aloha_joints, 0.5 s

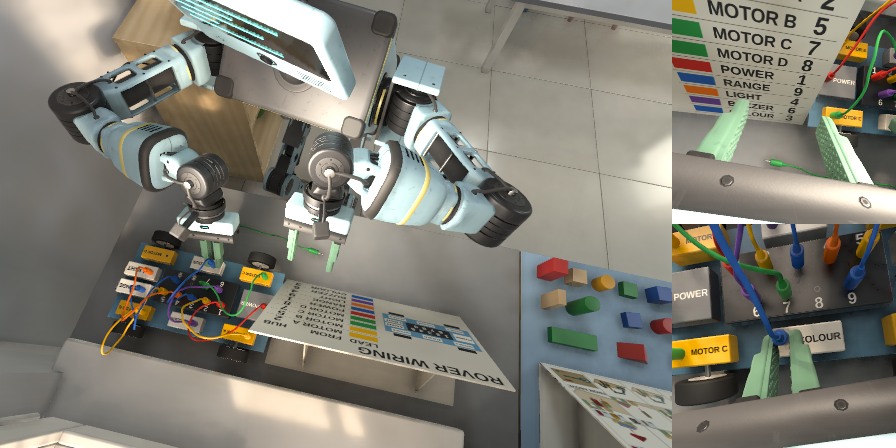R joints 139 27 -87 112 68 -83 74, 578 -46 809, 53 12 -84, 22 -98 0, 12. L joints 149 41 -76 119 84 -101 79, 531 167 924, 52 3 -85, 5 -100 0, 65. Torso joints 181. Base. Camera 713 252 1565, -38 -9 -92, -34 94 5
[2.598, 0.718, -1.320, 2.080, 1.462, -1.766, 1.371, 0.59, 2.424, 0.467, -1.527, 1.955, 1.184, -1.452, 1.294, 0.11, 0.181, 0.000, 0.000, 0.000]

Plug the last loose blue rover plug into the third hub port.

[2.598, 0.718, -1.320, 2.080, 1.461, -1.765, 1.370, 0.59, 2.429, 0.455, -1.515, 1.922, 1.239, -1.468, 1.254, 0.00, 0.181, 0.000, 0.000, 0.000]
